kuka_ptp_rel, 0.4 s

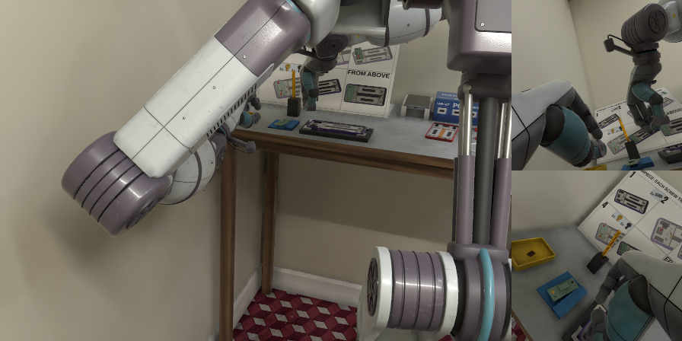R joints 112 1 -108 100 -134 77 -79, 615 274 875, 1 -1 -100, 99 17 1, 2, tips 24 42 133, 27 74 135, 9 54 93. L joints -15 36 15 118 24 24 27, 519 407 887, 88 -31 -36, -41 -10 -91, 0, tips 22 -45 154, 25 -71 155, 9 -55 93. Torso joints 462. Base. Camera -817 214 1254, 92 13 -37, 15 -99 3

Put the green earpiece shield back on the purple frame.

R: PTP_REL {A1 0.50, A2 0.86, A3 -0.62, A4 -0.77, A5 -0.30, A6 -8.52, A7 -8.97}
R: GRIP(2.1)
L: GRIP(0.6)
